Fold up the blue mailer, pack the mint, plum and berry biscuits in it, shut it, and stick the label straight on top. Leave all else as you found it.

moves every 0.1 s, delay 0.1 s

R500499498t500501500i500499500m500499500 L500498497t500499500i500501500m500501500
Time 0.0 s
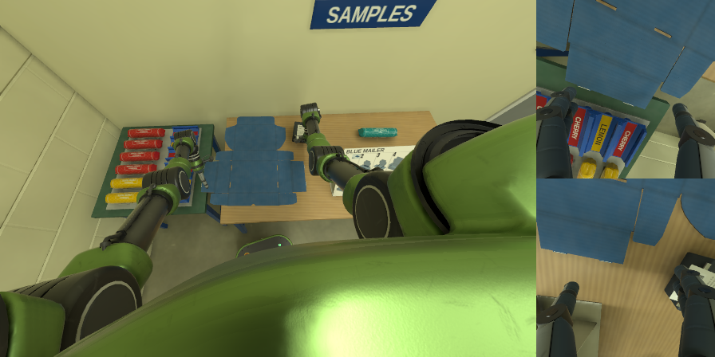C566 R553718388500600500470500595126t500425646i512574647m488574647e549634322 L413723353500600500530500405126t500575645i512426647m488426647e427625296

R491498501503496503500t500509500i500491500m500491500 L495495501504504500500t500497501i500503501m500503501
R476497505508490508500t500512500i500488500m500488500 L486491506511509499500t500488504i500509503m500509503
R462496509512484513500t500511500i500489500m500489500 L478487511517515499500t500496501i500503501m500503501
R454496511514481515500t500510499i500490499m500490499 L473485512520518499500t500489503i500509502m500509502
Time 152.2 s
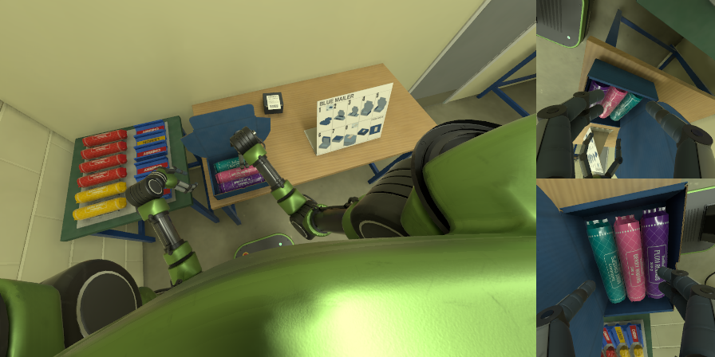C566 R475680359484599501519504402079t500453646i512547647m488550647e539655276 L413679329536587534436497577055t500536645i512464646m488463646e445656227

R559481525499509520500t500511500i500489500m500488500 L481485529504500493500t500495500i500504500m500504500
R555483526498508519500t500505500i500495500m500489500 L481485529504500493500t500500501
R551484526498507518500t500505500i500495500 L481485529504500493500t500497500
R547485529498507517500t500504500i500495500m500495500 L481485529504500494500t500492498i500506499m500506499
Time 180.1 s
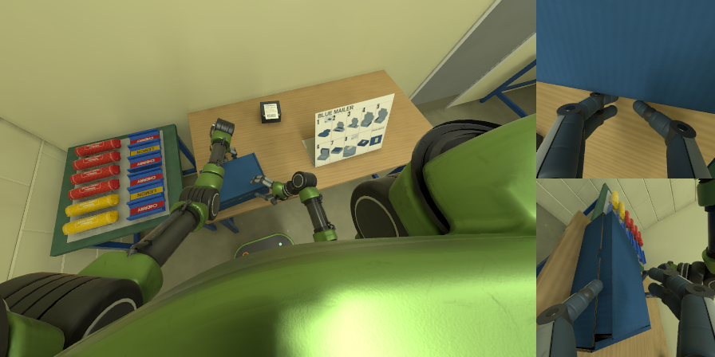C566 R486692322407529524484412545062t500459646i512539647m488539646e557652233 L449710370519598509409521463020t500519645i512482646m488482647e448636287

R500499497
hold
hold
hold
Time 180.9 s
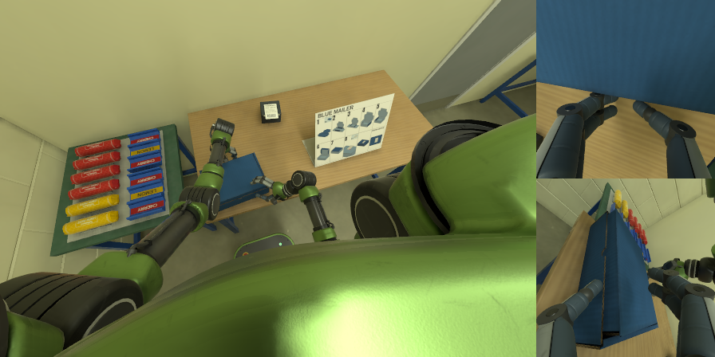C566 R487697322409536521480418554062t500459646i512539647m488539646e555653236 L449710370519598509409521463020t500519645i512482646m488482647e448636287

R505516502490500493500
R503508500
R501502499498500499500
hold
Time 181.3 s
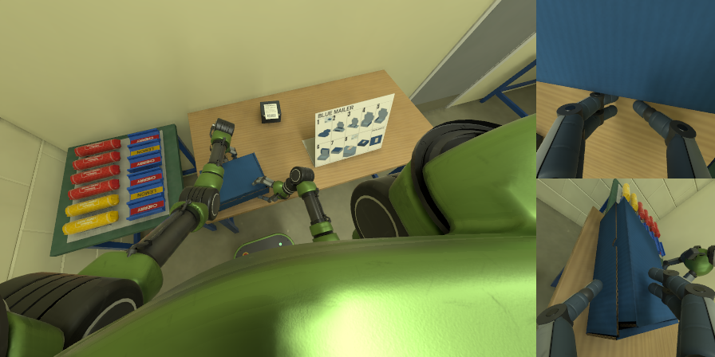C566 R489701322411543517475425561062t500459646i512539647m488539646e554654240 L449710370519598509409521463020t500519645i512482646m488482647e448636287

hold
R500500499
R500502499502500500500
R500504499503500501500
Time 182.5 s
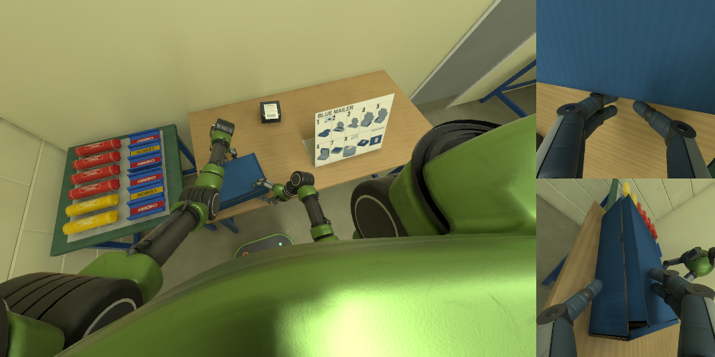C566 R489706322410539520478419554064t500459646i512539647m488543646e555653238 L449710370519598509409521463020t500519645i512482646m488482647e448636287

R500507499503500501500m500495501
R500507499503500501500m500494500
R500507499503500502500
R499507499503500502500m500494500
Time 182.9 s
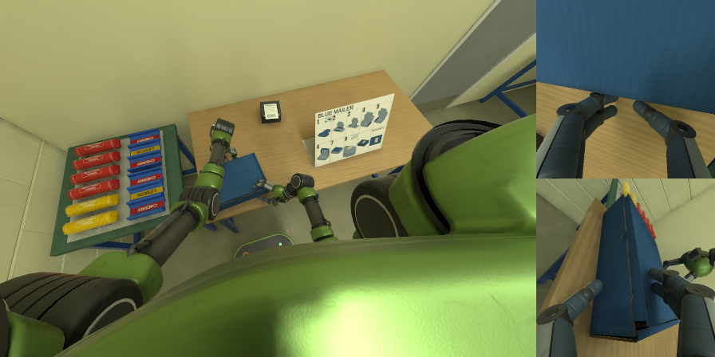C566 R489708322409536522479417551064t500459646i512539647m488542647e555653237 L449710370519598509409521463020t500519645i512482646m488482647e448636287

R499507499503500501500m500493499
R500507499503500501500
R500506499503500501500m500493499
R500506499503500501500
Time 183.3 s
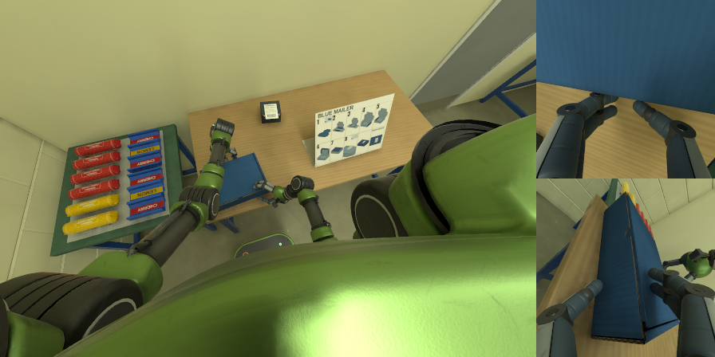C566 R489710322409534523481414548064t500459646i512539647m488541647e555653237 L449710370519598509409521463020t500519645i512482646m488482647e448636287

R500505499
hold
Rm500493500
hold
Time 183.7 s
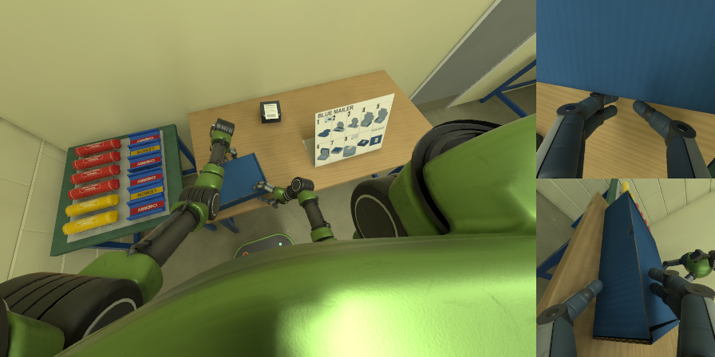C566 R489711323408533524481413546063t500459646i512539647m488540647e555653237 L449710370519598509409521463020t500519645i512482646m488482647e448636287

hold
R501490496t500503500i500498500m500496500 L499498500
R502481493t500507499i500495499m500495499 L499497501
R502476494t500514498i500489499m500490499 L499496502
R501478497t500517497i500487498m500488498 L499495501
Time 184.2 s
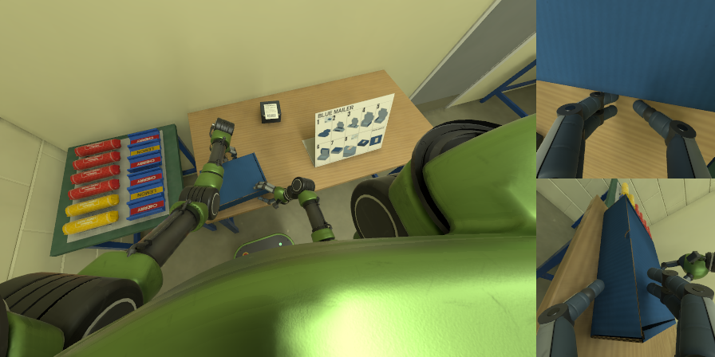C566 R489707321409533524481414547052t500466645i512535646m488535646e555652234 L449710371519598509409521463020t500519645i512482646m488482647e448636287

R499481500t500500501i500498501m500498501 L499495501
R499483501t500502500i500498500m500497500 L498495502
R499484501t500495502i500502501m500502501 L498496502
R499484501t500501501i500498501m500498501 L498496502
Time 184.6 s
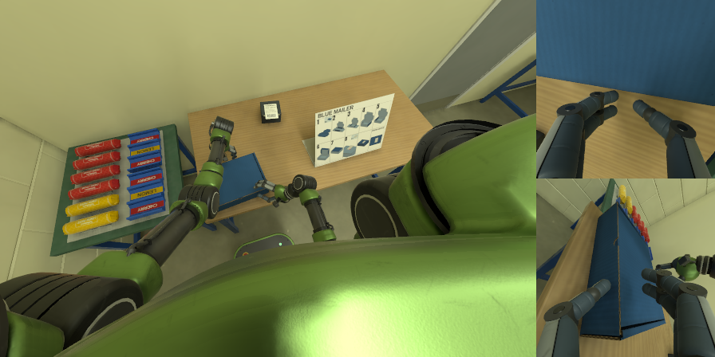C566 R489701321409533524481414546041t500471645i512529646m488530646e555652233 L448708371519598509409521463020t500519645i512482646m488482647e448635288

R499484501t500503500i500498500m500497500 L499495501
R499483501t500503500i500498500m500497500 L499493501
R500483503500501500500t500504499i500497499m500497499 L498492500
R501482508501504499500t500510497i500491498m500492498 L497491500
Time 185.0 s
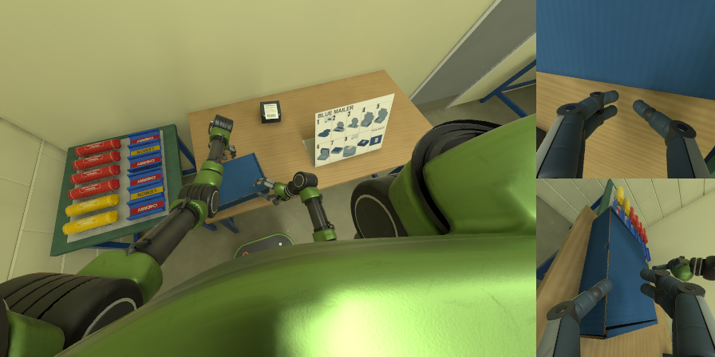C566 R489695322409533524481414547037t500473645i512528646m488527646e556652233 L448707372519598509409521463020t500519645i512482646m488482647e448635288

R503483525502511496500t500501500i500499500m500499500 L497491499
R506484543503518492500t500507498i500495499m500494499 L497491498
R508488557503522490500t500495502i500502501m500502501 L497491498
R510492563503523489500i500501501 L497491498
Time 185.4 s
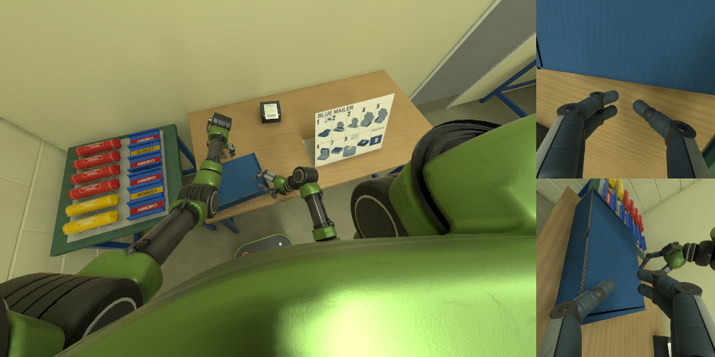C566 R491690335417539540482414548027t500479644i512523645m488522646e555653237 L447704372519598509409521463020t500519645i512482646m488482647e447635288

R510497564503522490500 L497490499
R510501564504521490500 L497491498
R509505564504520491500 L497490498
R509507564505519492500 L497491498
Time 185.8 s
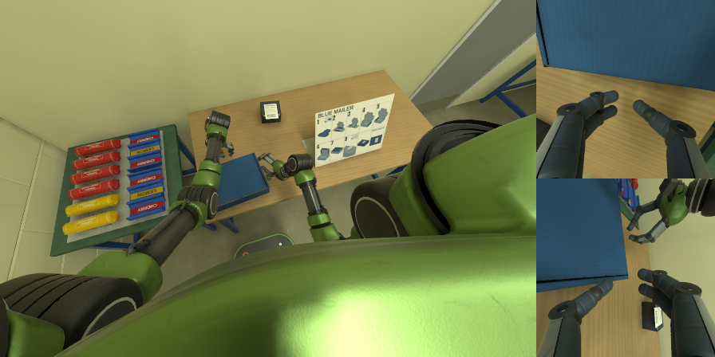C566 R495691358434546560484414549034t500474645i512525646m488525646e552656250 L446701372519598509409521463020t500519645i512482646m488482647e447636287

R509510564505518493500 L497490498
R509512563505517493500 L497491498
R509514562505516494500 L497491498
R510514562506516494500 L497490498
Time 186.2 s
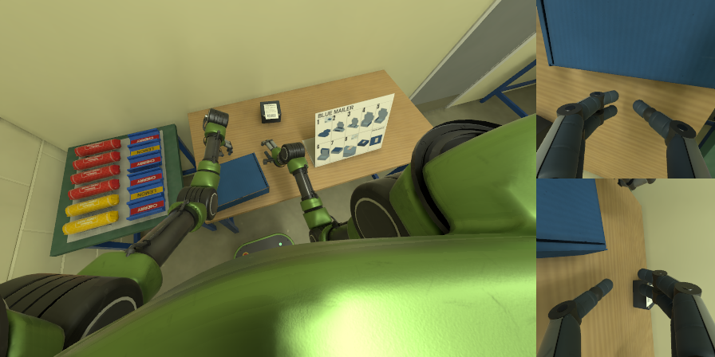C566 R498695380452546574487412546034t500474645i512525646m488525646e548656264 L445698371519598509409521463020t500519645i512482646m488482647e446636286

R510515562507516495500 L498490498
R510514563508516495500 L498490498
R510514562508517496500 L498490498
R511513563509517497500 L497491498
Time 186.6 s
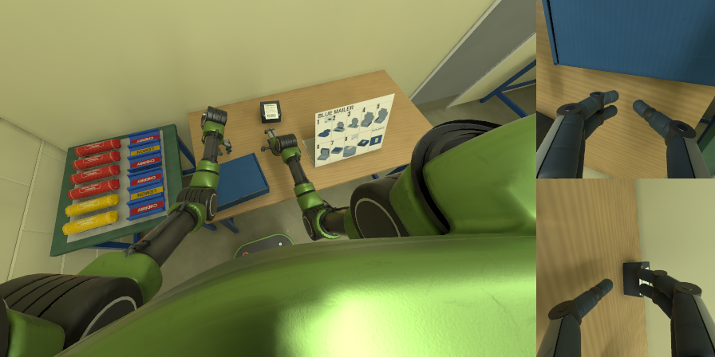C566 R502700403469541586491409541034t500474645i512525646m488525646e543654280 L444694371519598509409521463020t500519645i512482646m488482647e446637286

R512511562510518498500 L497491498
R512509559510518499500 L497491498
R509505541507513499500 L498493498
R504502521
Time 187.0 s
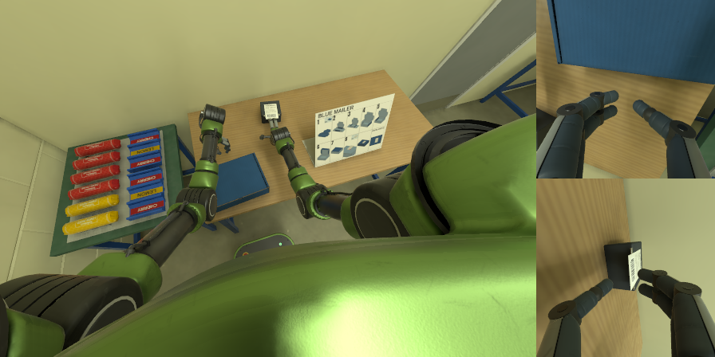C566 R507703424489531594497405531034t500474645i512525646m488525646e538649295 L443692370519598509409521463020t500519645i512482646m488482647e446637285

hold
hold
hold
hold
